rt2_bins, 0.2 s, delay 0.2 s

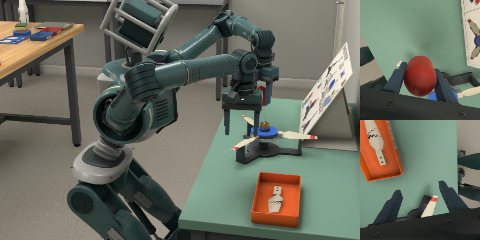R 416 -230 160, 0 0 -100, -100 -5 0, 70. L 431 136 131, 0 0 -100, 87 -49 0, 49. Base. Camera 613 -1713 791, -23 90 -37, 97 24 -1

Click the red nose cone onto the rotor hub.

0 128 128 128 128 128 128 93 136 92 133 128 128 128 164 128 128 128
